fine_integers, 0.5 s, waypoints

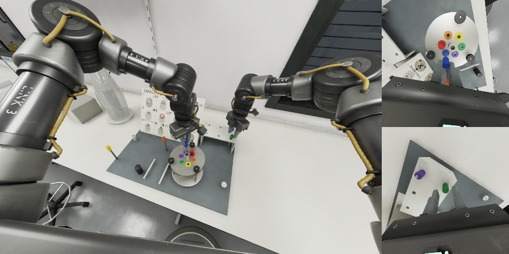R 609 -171 166, 0 0 -100, -85 -53 0, 32. L 473 69 239, 0 1 -100, -65 76 0, 15. Base. Camera 130 9 688, 69 7 -72, 10 -99 0
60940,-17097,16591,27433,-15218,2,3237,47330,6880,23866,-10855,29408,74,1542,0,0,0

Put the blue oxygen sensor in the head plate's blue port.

60871,-17187,14950,27490,-15254,-80,301,47385,7035,18461,-10870,29412,-120,2942,1,0,-4
